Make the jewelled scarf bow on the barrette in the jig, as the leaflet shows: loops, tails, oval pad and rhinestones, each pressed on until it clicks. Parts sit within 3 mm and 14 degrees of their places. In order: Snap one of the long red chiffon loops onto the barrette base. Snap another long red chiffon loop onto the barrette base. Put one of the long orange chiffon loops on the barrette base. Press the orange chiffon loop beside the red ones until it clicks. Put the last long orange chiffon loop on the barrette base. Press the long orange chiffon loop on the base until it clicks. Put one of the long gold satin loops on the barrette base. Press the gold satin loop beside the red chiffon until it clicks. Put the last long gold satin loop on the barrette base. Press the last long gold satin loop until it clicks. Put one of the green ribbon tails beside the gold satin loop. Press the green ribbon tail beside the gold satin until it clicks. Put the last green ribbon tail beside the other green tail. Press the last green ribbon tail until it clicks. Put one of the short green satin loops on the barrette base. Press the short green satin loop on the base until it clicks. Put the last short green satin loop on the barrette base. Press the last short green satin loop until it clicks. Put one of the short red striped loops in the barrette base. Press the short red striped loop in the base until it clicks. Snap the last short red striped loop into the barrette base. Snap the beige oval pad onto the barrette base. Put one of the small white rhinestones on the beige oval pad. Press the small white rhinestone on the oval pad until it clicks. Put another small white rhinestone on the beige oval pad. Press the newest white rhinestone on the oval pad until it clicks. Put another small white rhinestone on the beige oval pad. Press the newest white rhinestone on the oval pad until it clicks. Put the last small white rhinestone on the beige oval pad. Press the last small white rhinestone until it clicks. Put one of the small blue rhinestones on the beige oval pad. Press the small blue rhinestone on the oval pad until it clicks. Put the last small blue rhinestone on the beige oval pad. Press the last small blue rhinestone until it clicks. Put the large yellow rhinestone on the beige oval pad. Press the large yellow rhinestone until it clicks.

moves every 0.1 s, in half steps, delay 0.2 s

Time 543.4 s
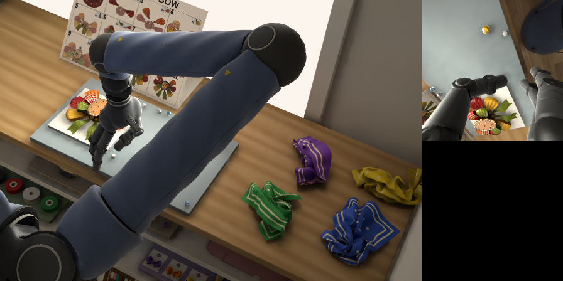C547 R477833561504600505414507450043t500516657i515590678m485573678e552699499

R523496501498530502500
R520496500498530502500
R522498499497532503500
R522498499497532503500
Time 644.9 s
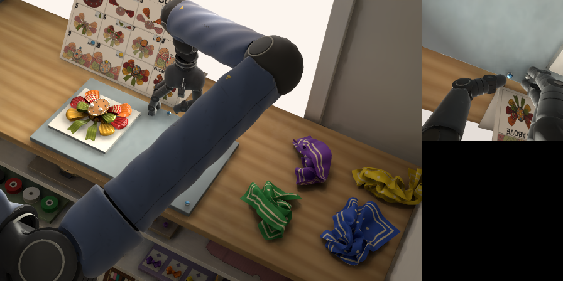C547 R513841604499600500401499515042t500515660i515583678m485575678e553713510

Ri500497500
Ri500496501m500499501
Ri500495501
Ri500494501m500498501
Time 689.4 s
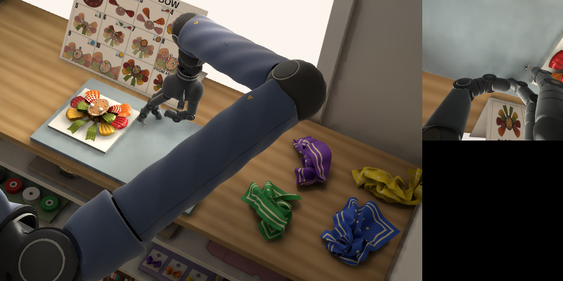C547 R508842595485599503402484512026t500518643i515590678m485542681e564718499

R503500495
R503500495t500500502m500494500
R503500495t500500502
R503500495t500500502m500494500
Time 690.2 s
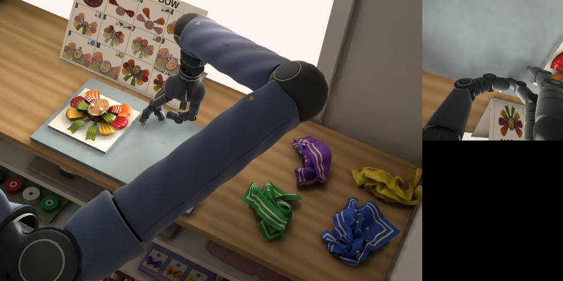C547 R509841594485599503402485512024t500518646i515590678m485540681e565717498

R494490499t500500499m500496500
R492490500
R494492499t500500501
hold
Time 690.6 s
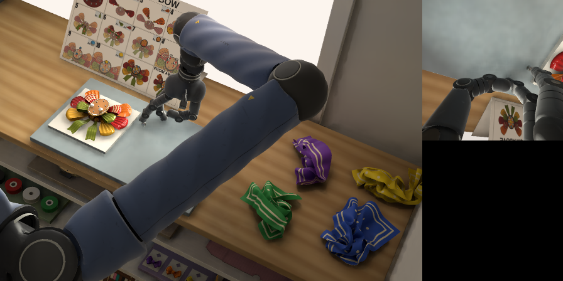C547 R509840594486599502402485512022t500519643i515590678m485535681e564717498

hold
Rt500500502
Rt500500502
Rt500500502
hold
Rt500500497
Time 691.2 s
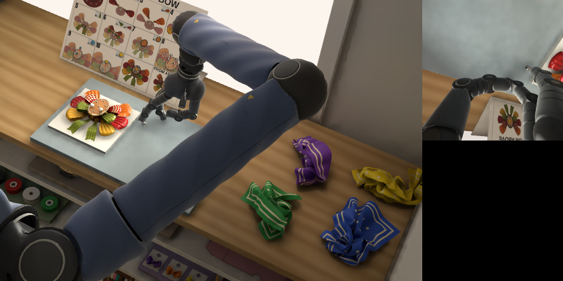C547 R509840594486599502402485512021t500518646i515590678m485534681e564716498

Rt500500497
hold
Rt500500499m500511499
Rm500519501
Rt500500501m500519501
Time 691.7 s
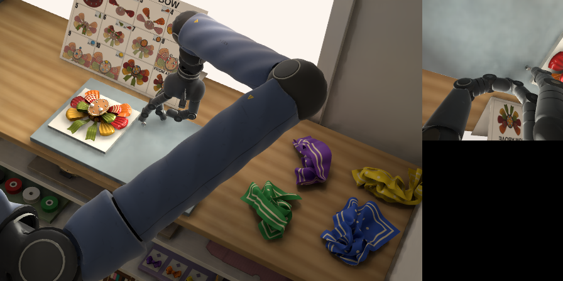C547 R509840594486599502402485512021t500519644i515590678m485535681e564716498

Rm500519500
Rm500519498
Rt500500502m500519498
Rt500500502m500518497
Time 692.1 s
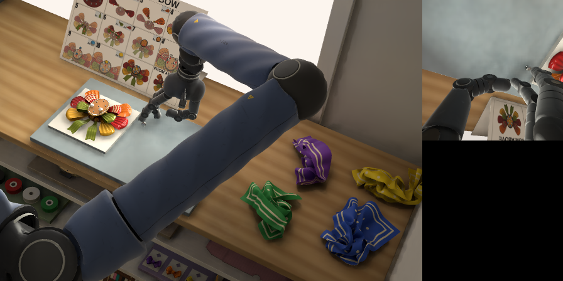C547 R509840594486599502402485512033t500519645i515590678m485557682e564716498

Rt500500504m500514498
Rt500499506m500511498
Rt500498508m500508499
Rt500498507
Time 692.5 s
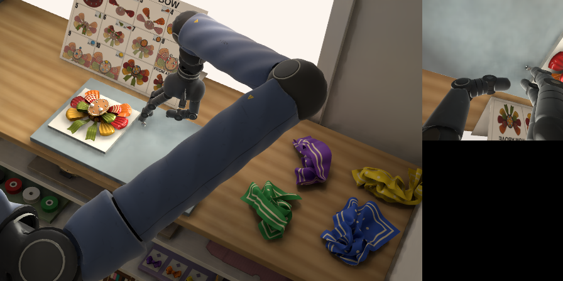C547 R509840594486599502402485512043t500519648i515590678m485579679e564716498

hold
hold
R494500501t500499501
R491502504
R493504504
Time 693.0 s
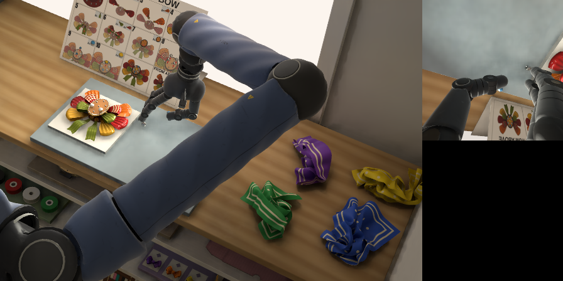C547 R509840594486599502402485512049t500517657i515590678m485585678e564716499

R494504501
R498504498
hold
R500500498
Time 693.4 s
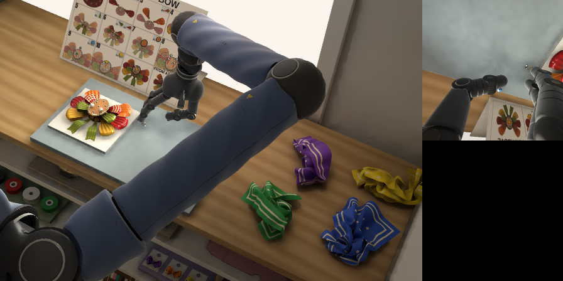C547 R508841595486599502402486512049t500516657i515590678m485585678e564717500

R501498496
R503498495
R505496497i500499501e500498498
R503496497
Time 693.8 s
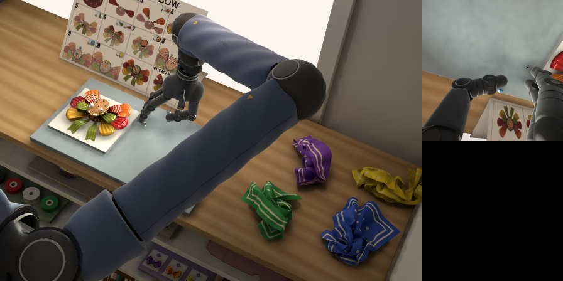C547 R509842595486599502402485512050t500516657i515591678m485585678e564718499

R503496497i500497503
R503498497i500495503
R503498497i500494503
Ri500499500
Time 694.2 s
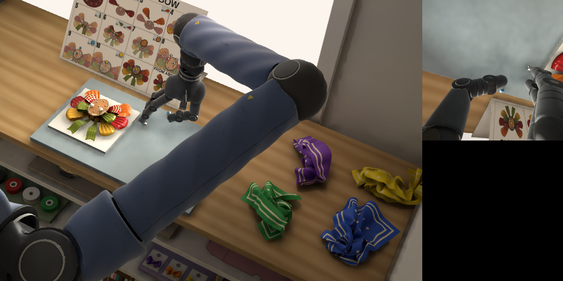C547 R510841594485599502402485512050t500516657i515593678m485585678e564717498

Ri500505497
Ri500507496
R498498498i500507496
Ri500500499
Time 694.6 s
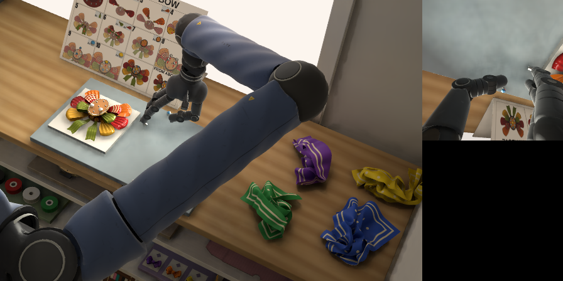C547 R510841594485599502402485512051t500516657i515594677m485585678e565717498

Ri500494502
Ri500493503
hold
hold
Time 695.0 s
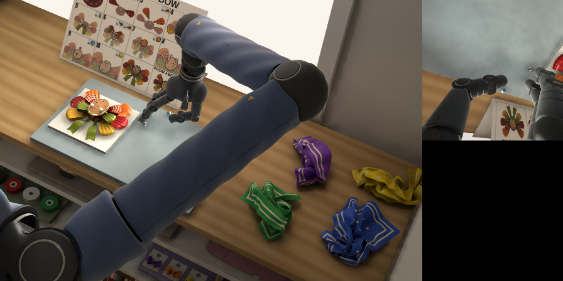C547 R510841594486599502402485512051t500516657i515594676m485585678e564717498

hold
hold
hold
hold
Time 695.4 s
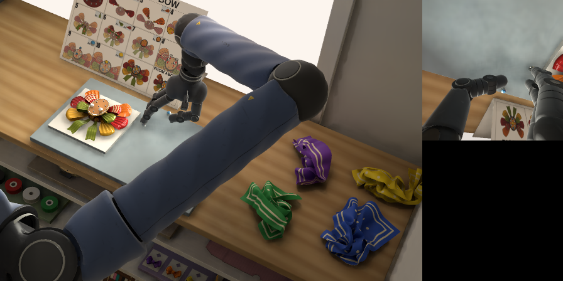C547 R510841594486599502402485512050t500516657i515591678m485585678e564717498

Rm500497500
hold
Rm500496500
Rm500496500
Rm500496500
Rm500497500
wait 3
R496494499
R494490499502500500500
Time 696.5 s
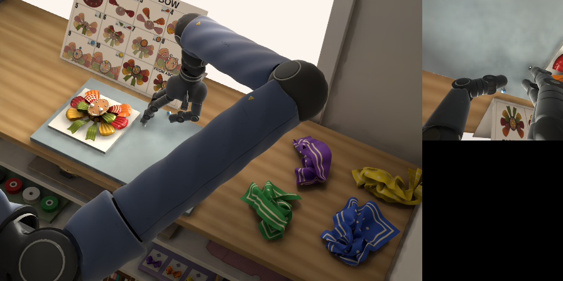C547 R510841594486599502402485512046t500516657i515591678m485577679e564717498

R488490501512502497500
R484492502522502497500
R482492502526504496500
R480496502526504498500
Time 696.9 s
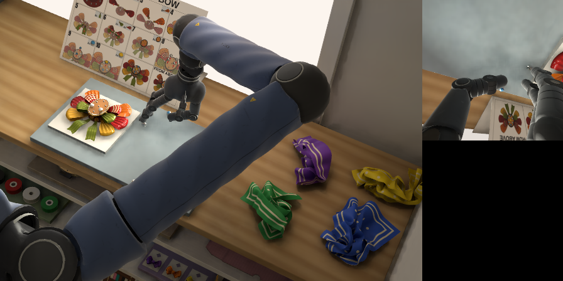C547 R509840594487599510402486512046t500516657i515591678m485577679e567717494

R482502504518502498500
R490508502
R494510501
R496512501e503508503
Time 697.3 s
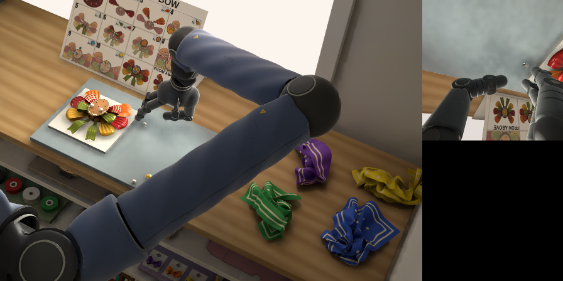C547 R506841596489597523402486512046t500516657i515591678m485577679e570719491

hold
R498504498500500500500
hold
hold
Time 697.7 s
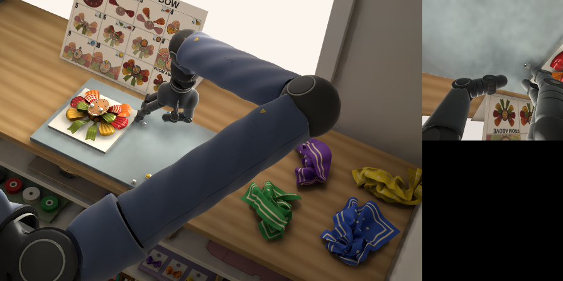C547 R506842596488597523402485512046t500516657i515592678m485577679e570720491

hold
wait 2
R497502497
R499502496
R499500496
